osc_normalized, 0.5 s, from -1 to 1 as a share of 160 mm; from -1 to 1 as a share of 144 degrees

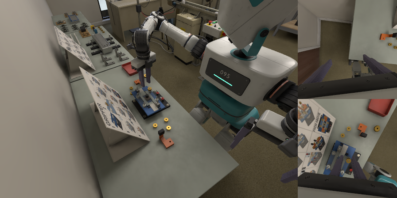R 401 -284 129, 0 0 -100, -97 -24 0, 34. L 346 293 207, 0 0 -100, 23 -97 0, 128. Base. Camera 684 266 651, -32 -60 -73, -85 52 -5

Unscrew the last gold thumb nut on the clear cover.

[-0.076, 0.099, -0.158, -0.002, -0.001, -0.120, 0.47, 0.000, 0.000, 0.000, 0.000, 0.000, 0.000, -1.00, 0.000, 0.000, 0.000]
